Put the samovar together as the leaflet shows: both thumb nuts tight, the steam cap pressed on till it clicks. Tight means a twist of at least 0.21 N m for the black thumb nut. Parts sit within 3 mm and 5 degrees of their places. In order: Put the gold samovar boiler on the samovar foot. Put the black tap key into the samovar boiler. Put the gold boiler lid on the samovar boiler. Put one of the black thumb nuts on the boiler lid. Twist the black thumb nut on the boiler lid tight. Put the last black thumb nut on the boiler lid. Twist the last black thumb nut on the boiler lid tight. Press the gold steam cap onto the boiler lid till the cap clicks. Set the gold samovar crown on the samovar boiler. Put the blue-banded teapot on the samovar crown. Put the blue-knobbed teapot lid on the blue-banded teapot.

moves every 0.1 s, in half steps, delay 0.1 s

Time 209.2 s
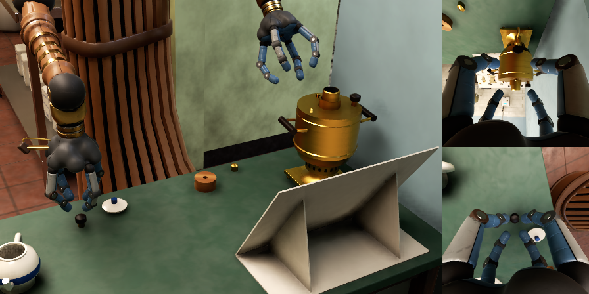C530 R426709557500600500565500576034t500469679i530500679m500523676r469501678e386613649 L560661655530568433544553573095t500557679i557500678m500443679r443500679e469614779

Rm500492495
Rm500492495
Rm500492495
Rm500492495
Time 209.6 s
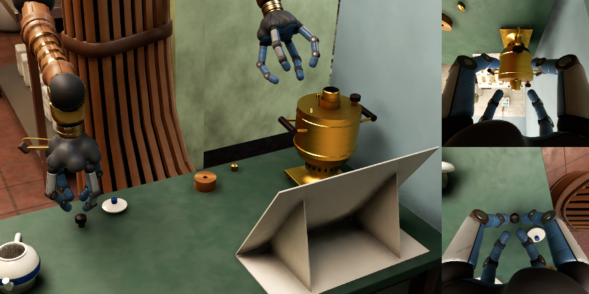C530 R426709557500600500565500576024t500469679i530500679m500514670r469501678e386613649 L560661655530568433544553573095t500557679i557500678m500443679r443500679e469614779

Rm500492495
Rm500493494
Rm500493494
Rm500493494
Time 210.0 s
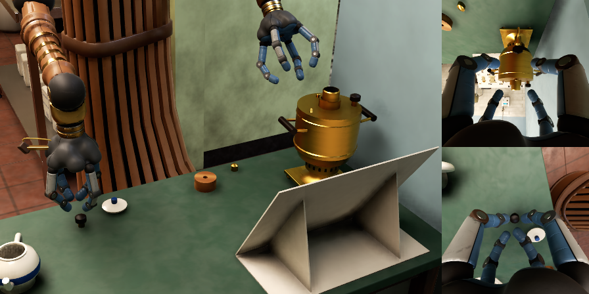C530 R426709557500600500565500576015t500470678i530500679m500504664r469501678e386613649 L560661655530568433544553573095t500557679i557500678m500443679r443500679e469614779

Rm500493494
Rm500493494
Rm500494494
Rm500494493
